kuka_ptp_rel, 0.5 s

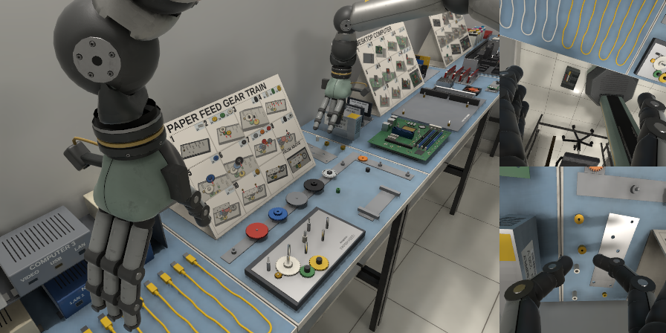R joints 105 62 -123 75 -71 16 18, 538 -507 893, 0 9 -100, 8 99 9, 23, tips 0 -21 145, 23 102 129, 0 20 147, -23 103 129. L joints -18 145 18 113 -55 42 -125, 474 339 1121, 0 0 -100, 0 -100 0, 126, tips 0 76 145, 23 -74 147, 0 -74 147, -23 -74 147. Torso joints 731. Base. Camera 233 533 1426, 44 -71 -55, -87 -49 -5

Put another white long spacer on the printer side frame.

R: PTP_REL {A1 -8.38, A2 -11.45, A3 -0.56, A4 -20.83, A5 3.84, A6 7.79, A7 -3.33}
R: GRIP(23.2)
L: PTP_REL {A1 0.23, A2 -0.08, A3 0.01, A4 0.25, A5 -0.06, A6 -0.04, A7 0.10}
